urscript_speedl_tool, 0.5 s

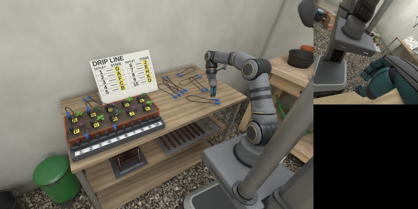R 339 571 812, 17 98 -4, -24 0 -97, 20, tips 13 23 104, 18 55 105, 4 56 106. Base. Camera 1544, 0 63 78, 100 0 0

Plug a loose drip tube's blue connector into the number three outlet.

speedl(in_tool([0.001, 0.000, -0.001, 0.00, 0.00, 0.00]), a=5)
rq_move(191)
set_thumb([0.000, 0.000, 0.000])
set_index([0.000, 0.000, 0.000])
set_middle([0.000, 0.000, 0.000])
set_base([0.070, -0.169, 0.001])
